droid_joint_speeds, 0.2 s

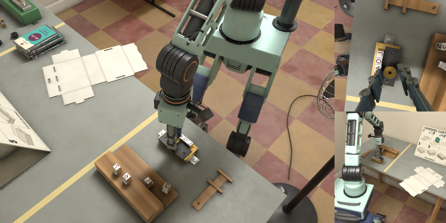R joints -13 30 -19 101 12 51 70, 522 -18 871, 0 0 -100, 99 15 -1, 34. Torso joints 280. Base. Camera 918 164 1557, -54 -28 -79, -46 89 0

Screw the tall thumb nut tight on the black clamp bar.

[0.32, -0.05, 0.43, 0.01, -0.31, -0.05, -1.68, 0.75, 0.000, 0.000, 0.000, 0.00]
